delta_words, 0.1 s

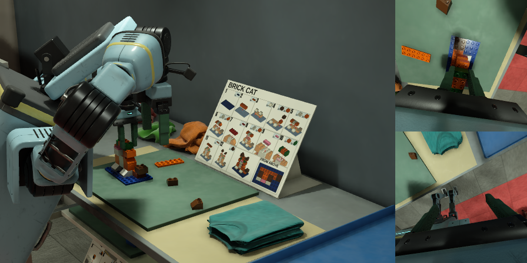R -104 473 1437, 0 100 0, 38 0 -92, 110. L -230 690 1979, 0 100 1, -85 1 -53, 31. Base. Camera 1613, 0 31 95, 100 1 0

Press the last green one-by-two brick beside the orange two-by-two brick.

R right 1 L right 0 tipnear 1 open 15 B500500500
